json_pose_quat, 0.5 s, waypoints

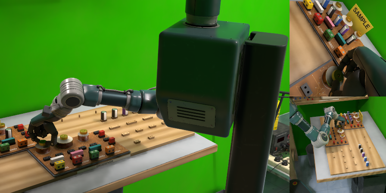R 563 -138 41, 0 0 -100, 100 -8 0, 11, tips 17 27 106, 18 64 107, 7 43 73, -10 40 65, -21 39 59. Base. Camera -150 931 705, 31 -88 -36, -94 -35 4
{"arm": {"position": [0.563, -0.138, 0.041], "rotation": [0.001, 0.734, 0.679, -0.001], "gripper": 0.011, "thumb": [0.017, 0.027, 0.106], "index": [0.018, 0.064, 0.107], "middle": [0.007, 0.043, 0.073], "ring": [-0.010, 0.040, 0.065], "little": [-0.021, 0.039, 0.059]}, "base": [0.000, 0.000, 0.000]}

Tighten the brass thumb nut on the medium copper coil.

{"arm": {"position": [0.562, -0.137, 0.042], "rotation": [0.000, 0.815, 0.580, -0.001], "gripper": 0.000, "thumb": [0.019, 0.046, 0.098], "index": [0.022, 0.046, 0.098], "middle": [0.007, 0.043, 0.067], "ring": [-0.009, 0.040, 0.059], "little": [-0.020, 0.039, 0.055]}}
